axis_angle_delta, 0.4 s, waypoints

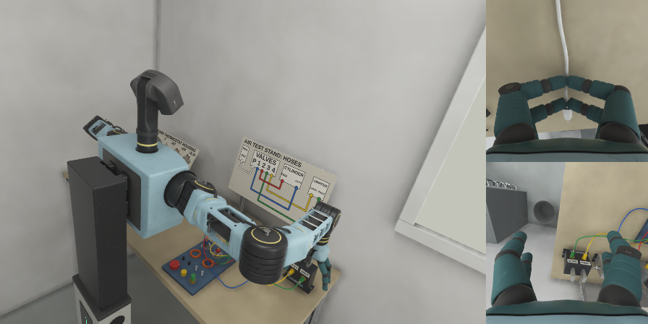R 323 -507 218, -1 0 -100, -21 98 0, 112, tips 19 -66 131, 19 66 131, -19 66 131, -19 -66 131. L 238 286 24, 0 0 -100, -14 -99 0, 0, tips 19 6 111, 19 -8 111, -19 -7 111, -19 7 111. Base. Camera -380 -732 856, 72 57 -39, 66 -73 15

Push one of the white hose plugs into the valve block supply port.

right position: 0.0 0.0 0.0; gripper: 11.1; thumb: 0.0 0.0 0.0; index: 0.0 0.0 0.0; middle: 0.0 0.0 0.0; ring: 0.0 0.0 0.0
left position: 7.5 1.7 7.7; rotation: 0.00 0.00 -1.00 24.7; thumb: 0.0 -0.4 -0.2; index: 0.0 0.5 -0.3; middle: 0.0 0.5 -0.3; ring: 0.0 -0.5 -0.3
base: 0.0 0.0 0.0
